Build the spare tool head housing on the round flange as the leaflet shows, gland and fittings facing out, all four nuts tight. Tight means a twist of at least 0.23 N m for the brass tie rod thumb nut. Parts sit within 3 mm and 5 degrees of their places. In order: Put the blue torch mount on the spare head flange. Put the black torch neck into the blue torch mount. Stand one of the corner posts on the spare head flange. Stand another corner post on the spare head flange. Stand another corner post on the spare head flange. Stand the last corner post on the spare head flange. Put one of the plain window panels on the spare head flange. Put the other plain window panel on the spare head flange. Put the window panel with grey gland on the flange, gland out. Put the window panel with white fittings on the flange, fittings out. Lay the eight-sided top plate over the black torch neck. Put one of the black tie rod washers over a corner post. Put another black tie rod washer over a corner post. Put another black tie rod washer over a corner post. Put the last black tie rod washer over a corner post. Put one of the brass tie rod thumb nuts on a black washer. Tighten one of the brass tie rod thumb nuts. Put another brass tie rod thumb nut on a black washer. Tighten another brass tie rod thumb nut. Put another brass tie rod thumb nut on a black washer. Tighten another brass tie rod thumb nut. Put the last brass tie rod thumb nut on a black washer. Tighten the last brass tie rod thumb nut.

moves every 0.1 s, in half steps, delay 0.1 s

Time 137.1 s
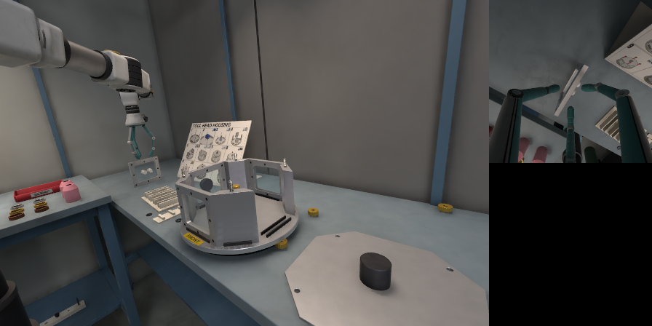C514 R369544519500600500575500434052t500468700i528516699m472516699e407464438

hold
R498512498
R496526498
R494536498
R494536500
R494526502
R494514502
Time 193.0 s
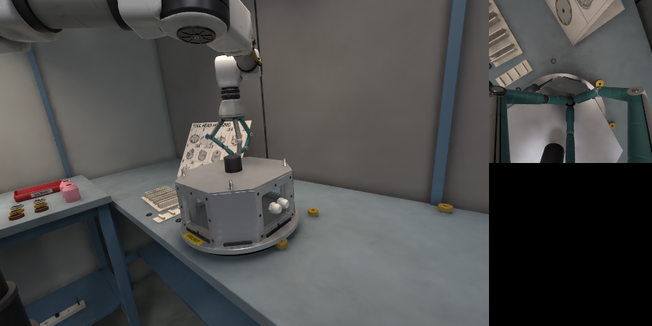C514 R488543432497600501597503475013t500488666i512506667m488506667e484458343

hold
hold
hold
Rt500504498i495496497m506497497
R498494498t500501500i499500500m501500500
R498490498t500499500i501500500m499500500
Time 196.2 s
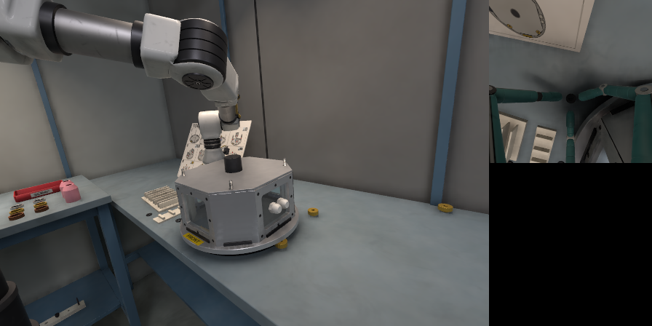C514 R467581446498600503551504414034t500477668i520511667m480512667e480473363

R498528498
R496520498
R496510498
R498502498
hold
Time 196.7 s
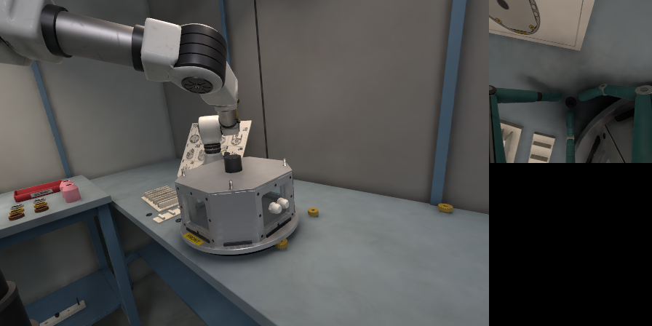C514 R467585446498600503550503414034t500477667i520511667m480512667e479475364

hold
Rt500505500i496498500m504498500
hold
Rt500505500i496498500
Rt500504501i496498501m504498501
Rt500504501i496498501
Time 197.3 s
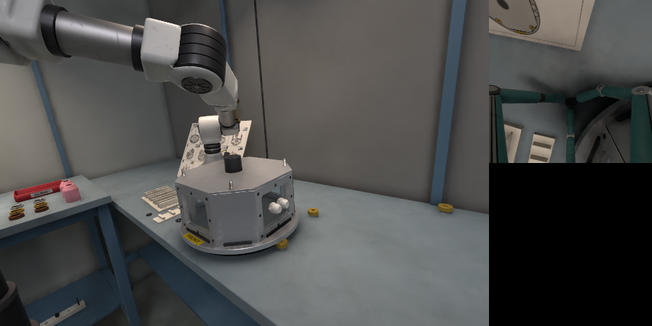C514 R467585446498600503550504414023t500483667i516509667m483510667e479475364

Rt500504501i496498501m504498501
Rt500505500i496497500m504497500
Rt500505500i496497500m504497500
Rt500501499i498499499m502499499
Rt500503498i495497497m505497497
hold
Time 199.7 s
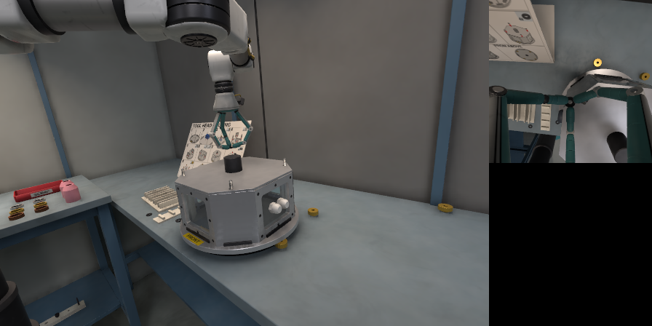C514 R486535437499600503536503407013t500489666i511506667m487507667e484457345

R615460374500514500500
R617474372498510500500
R615490374
R613504378498504500500
R596516394
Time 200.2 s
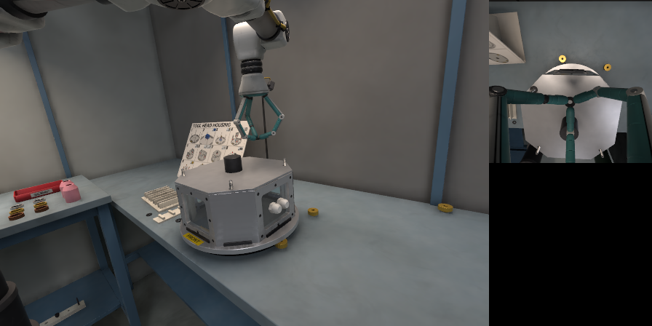C514 R509528413499600503528503404013t500489666i511506667m487507667e482451326

R572524421500502498500
R543522449e496500480
R523516474e498504492
R508506488e500508498
R502502494
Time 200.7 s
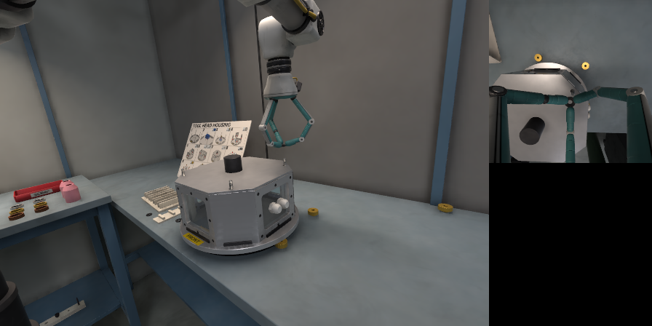C514 R523532398499600503527503404013t500489666i511506667m487507667e480449318

hold
hold
hold
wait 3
R496514500
R498530500
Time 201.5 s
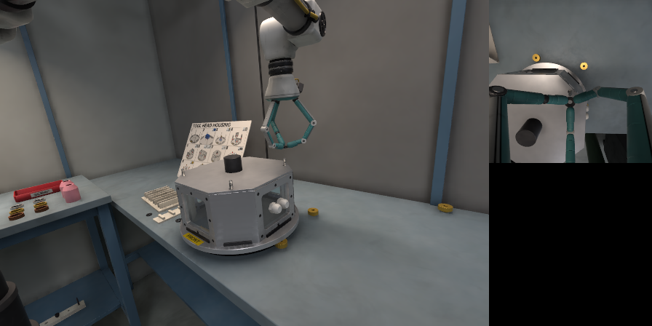C514 R524533398499600503527503404013t500489666i511506667m487507667e480449317

R498542500
R498542498502500500500
R496532498
R496522498
R496512498
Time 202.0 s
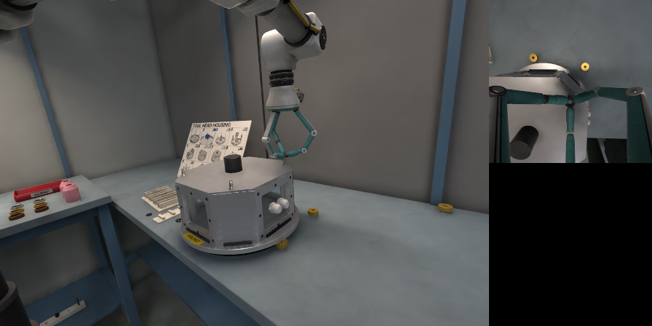C514 R524540398499600503527503404013t500489666i511506667m487507667e480450318

hold
hold
hold
Rm511492493
hold
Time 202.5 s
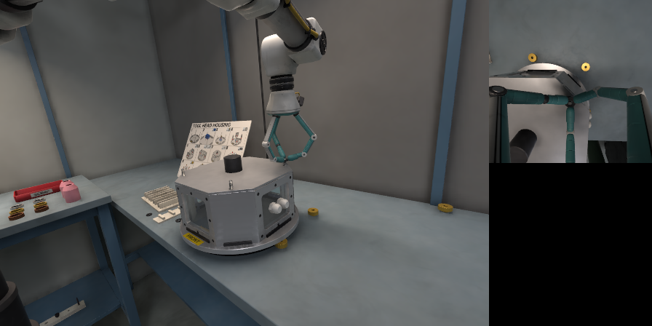C514 R524542398499600504527504404013t500489666i511506667m487507667e480450318

R498498498
R498510498
R498520498
R496520500
R496512500
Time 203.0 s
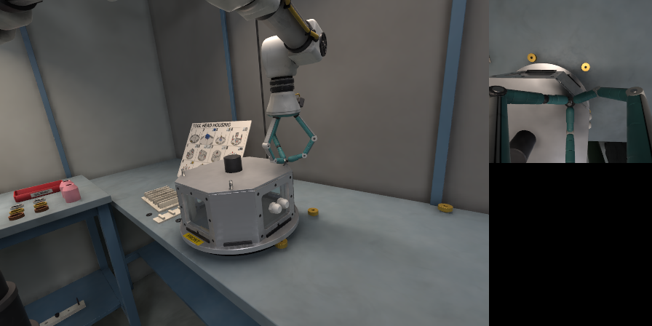C514 R524543398499600504527504404013t500488667i511506667m487507667e480450319

hold
hold
hold
Rt500504498i495497497m506496497
R498494498t500499500i499500500m501500500
R498488498i501500500m499500500
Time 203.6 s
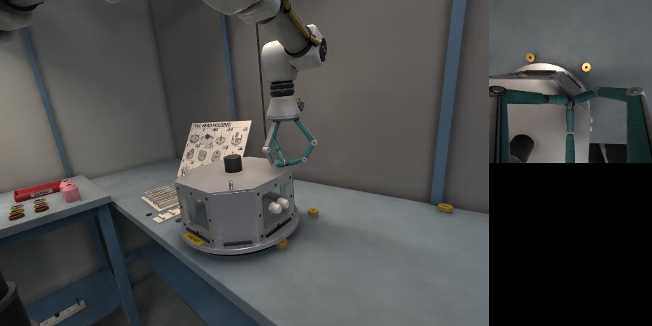C514 R524545398499600504527504404013t500488667i511506667m487507667e481450319

R498482498t500498500i502501500m498501500
R496466498t500497500i503502500m497502500
R494454498t500492500i506504500m494504500
R480440498t500491501i507505500m494504500
R464436497m496503500
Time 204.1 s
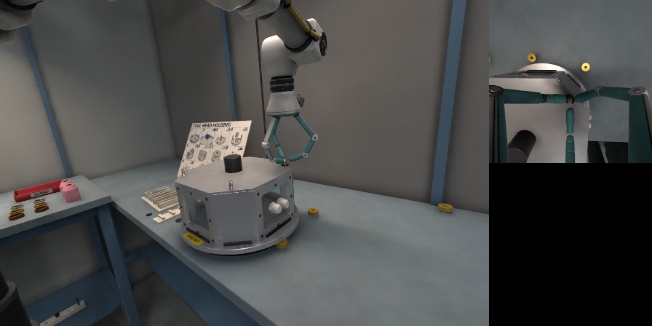C514 R524542398499600504527504404022t500483667i515508668m483509668e480450318

R444444501
R434456505t500499500
R438476507
R452490509
R470500505
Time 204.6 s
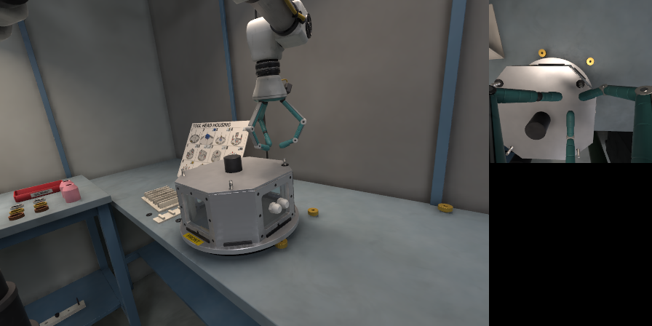C514 R514532399500600504527504404034t500477668i520512668m479512668e479447314

hold
hold
hold
hold
R496496498 B500500499
B499496493
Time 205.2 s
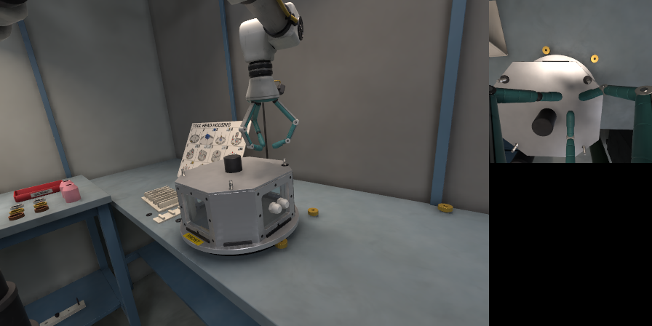C514 R511533399499600504527504404034t500477668i520512668m479512668e479447314

B497489480
B494480465
B492473451
B489467440
B488463431
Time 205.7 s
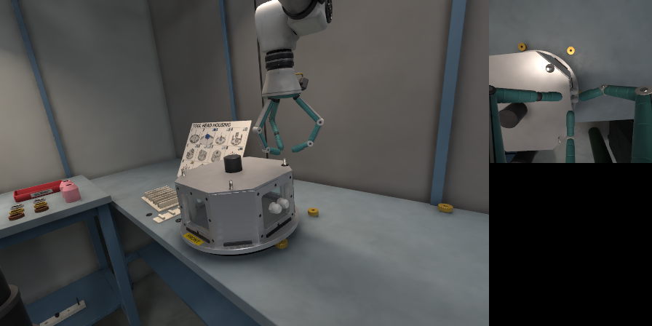C514 R523532375500600504516503401034t500477668i520512668m479512668e481448297

B486460426
B486459423
B486460424
B487462428
B488466436
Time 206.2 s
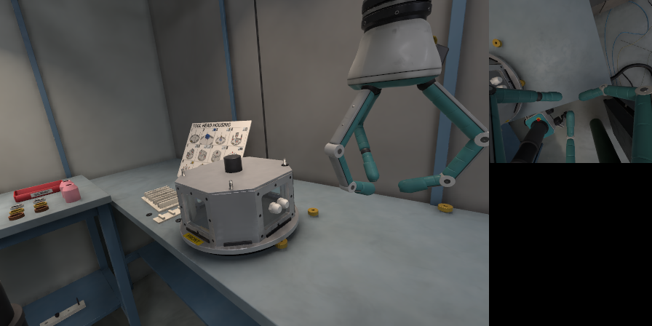C514 R542533311501600504489504401034t500477668i520512668m480512668e480447249

B490471446
B492478458
B495485472
B498493487
hold
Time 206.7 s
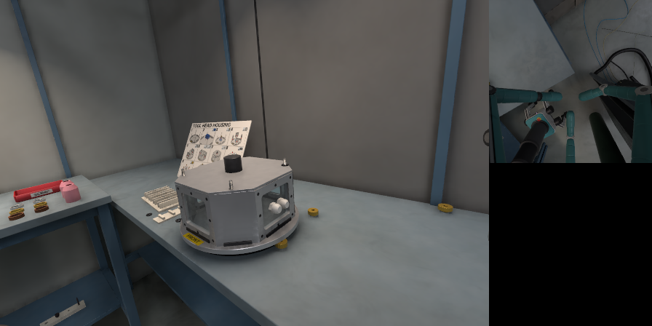C514 R543533272501600504473504404034t500477668i520512668m480512668e471447215

hold
hold
hold
hold
hold
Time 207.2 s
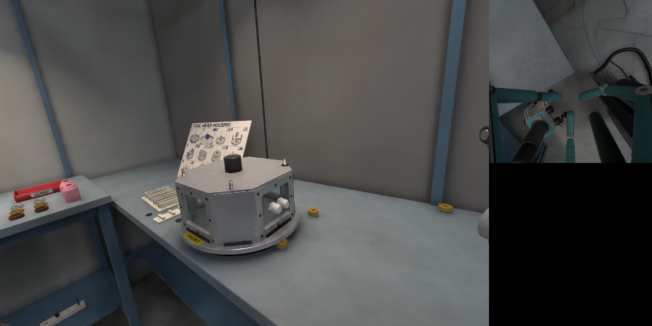C514 R543532273502600504473504404034t500477668i520512668m480512668e471447216

R498498498
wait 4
R496496502
hold
hold
R496496500
hold
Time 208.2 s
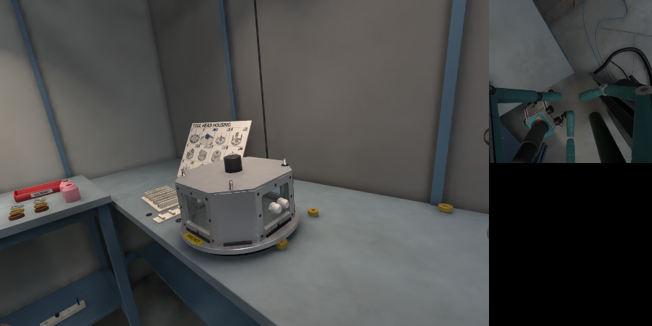C514 R543532273501600504473504404034t500477668i520512668m480512668e471447216

hold
R486492520
R473488541
R452482577
R436478607
R419474628
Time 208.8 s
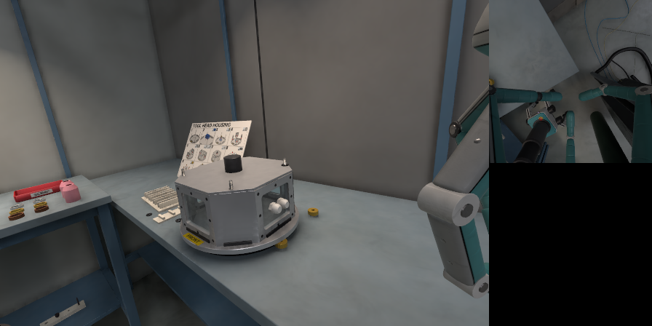C514 R539531279502600504473504404034t500477668i520512668m480512668e472448216

R407474638
R399476640500498500500
R393478640500494500500
R387482638500490500500
R385486636500486500500
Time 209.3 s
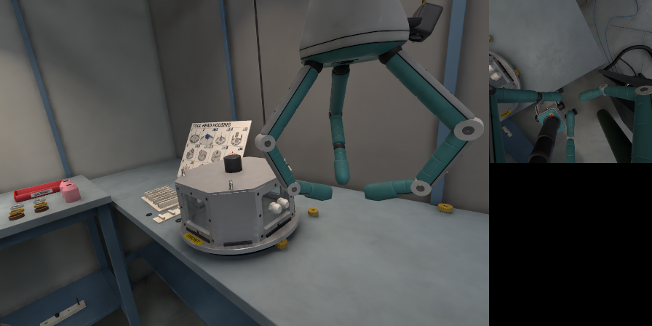C514 R522527306502600503475504403034t500477668i520512668m480512668e479450223

R381490632502484502500
R379492630500484502500e560528587
R377496628500484502500
R373498625500484500500
R373502623500482500500
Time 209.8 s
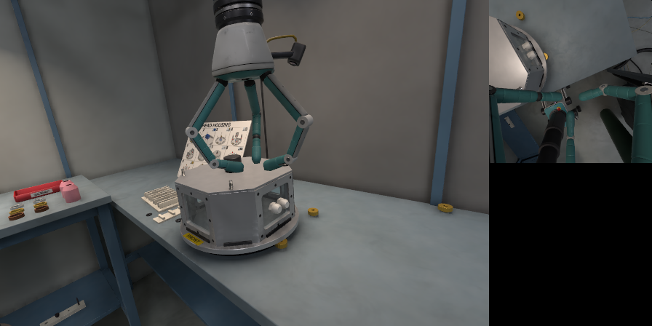C514 R499525332501600503485504401034t500477668i520512668m480512668e491457239

R371506621500482500500
R370512619500482502500
R370516619500484502500
R368520617502484500500e525534659
R368524615502484500500e513532664
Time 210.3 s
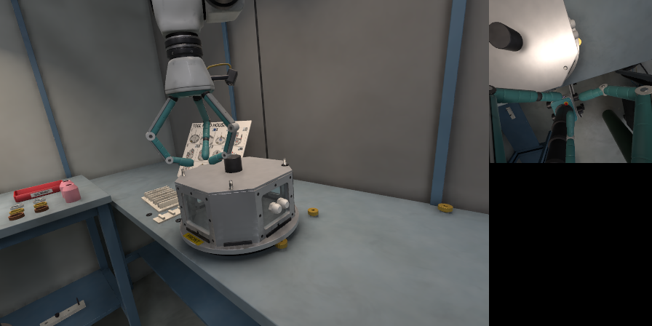C514 R473528358500600503497503400034t500477668i520512668m480512668e503465274

R368528615502482500500
R370534613500482500500
R370540613500482500500
R370546611500484500500
R372554611502484500500
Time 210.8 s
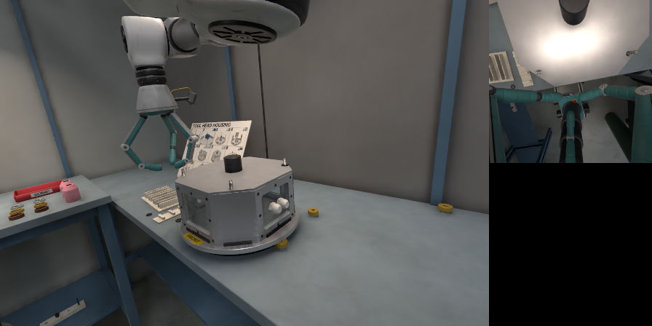C514 R451534378500600503508503400034t500477668i520512668m480512668e502471302

R376560609502484500500
R380568610502484500500
R384578608502484500500
R390588606502484500500
R398598602502484500500
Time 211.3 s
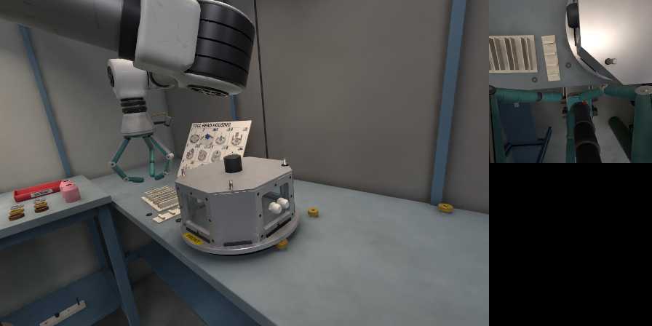C514 R428547400500600502519502402034t500477668i520512668m479512668e490479332

R408608598502486500500
R420616594502488500500
R434622587
R448618577
R465596557
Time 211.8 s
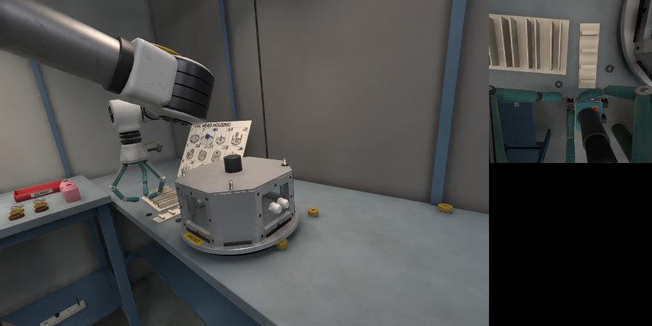C514 R412569419500600502527502404034t500477668i520512668m479512668e473489350

R479570538
R490540522504500500500
R494522510
R498510506
hold
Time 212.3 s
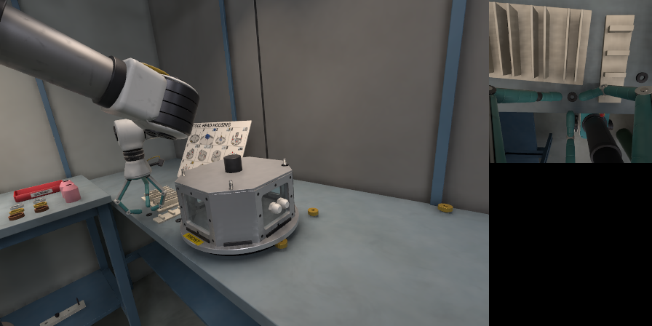C514 R408581425500600503527503404034t500477668i520512668m479512668e464495355

hold
R498498500
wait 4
R498500500
hold
hold
R502510496
R504518494
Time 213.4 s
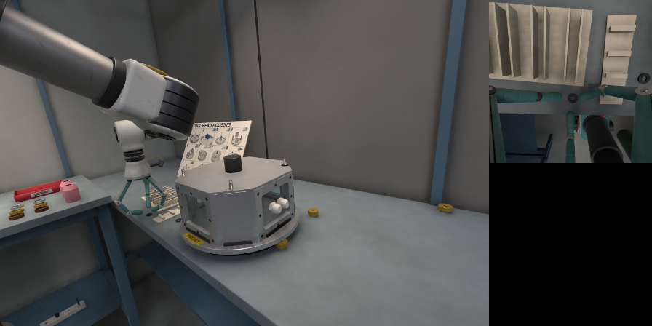C514 R408581426499600503527503404034t500477668i520512668m479512668e464496354

R506522494
R502520498500500502500
R500514500
R498510500
hold
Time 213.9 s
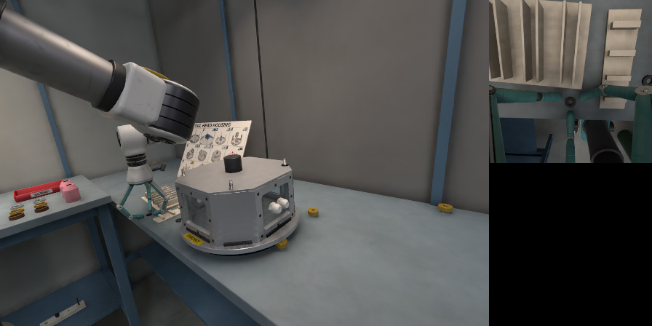C514 R409585425499600503527504404034t500477668i520512668m480512668e464497353

hold
Rt500503500i498498500m502499500
Rt500505500i496497500m504498500
Rt500505500
Rt500505500i496498500m504498500
Rt500504501i496498501m504498501
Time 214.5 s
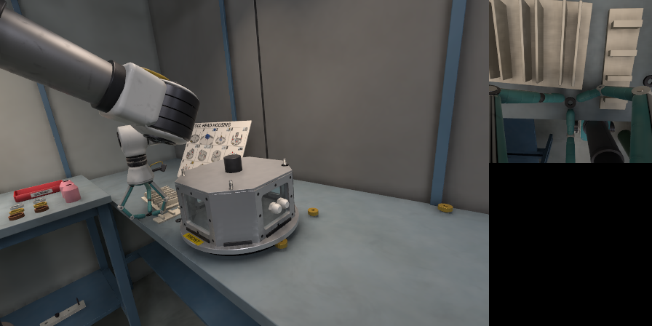C514 R409585425498600504527504404023t500483667i516509667m484509667e464498353

Rt500504501i496498501m504498501
Rt500504500i496498500m504498500
Rt500505500i496498500m504497500
Rt500501499i498499499m502499499
Rt500503498i495497497m505497497
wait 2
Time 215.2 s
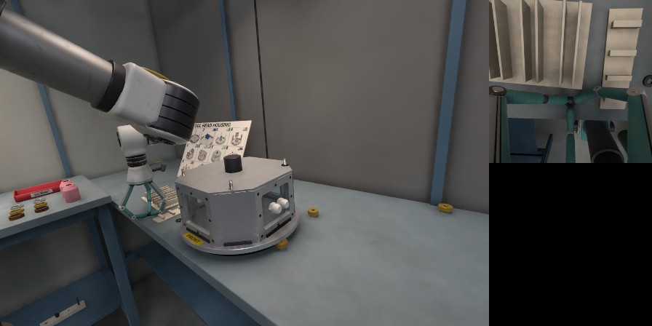C514 R409585425498600504527504404013t500488666i512507667m488507667e464498353

R498492500
R500482500m505497497
R508466496t500504498i494497497m506496497
R520448488t500505497i493496496m507496496
R536418477
R555390467t500506496i492495495m509496495
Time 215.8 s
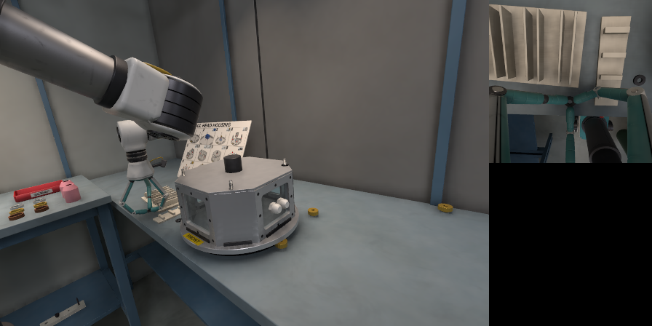C514 R411580424499600504527504404013t500488666i511506667m488507667e466496353

R567366457
R575358450t500507496i491494495m510495495
R579354446t500508496i490494494m511494494
R585356442
R591360438
